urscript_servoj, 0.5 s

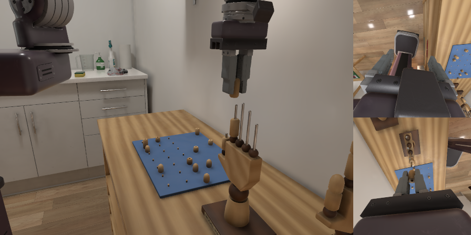R joints 111 32 15 87 1 46 -125, -93 -603 305, 1 1 -100, -25 97 0, 18. L joints -39 18 31 97 0 33 39, 346 -48 276, 0 0 -100, 0 -100 0, 94. Torso joints 837. Base. Camera -555 -450 394, 95 -7 -31, -8 -100 0
servoj([1.9314, 0.5607, 0.2688, 1.5249, 0.0111, 0.7942, -2.1887]) # right
rq_move(206) # right
servoj([-0.6862, 0.3185, 0.5485, 1.6969, 0.0020, 0.5756, 0.6843]) # left
rq_move(0) # left
set_torso([0.837])
set_base([0.000, 0.000, 0.0000])

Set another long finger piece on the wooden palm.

servoj([1.9943, 0.6240, 0.2350, 1.4351, 0.0015, 0.8518, -2.2448]) # right
rq_move(255) # right
servoj([-0.6858, 0.3183, 0.5487, 1.6973, 0.0011, 0.5751, 0.6847]) # left
set_base([0.000, 0.000, 0.0005])
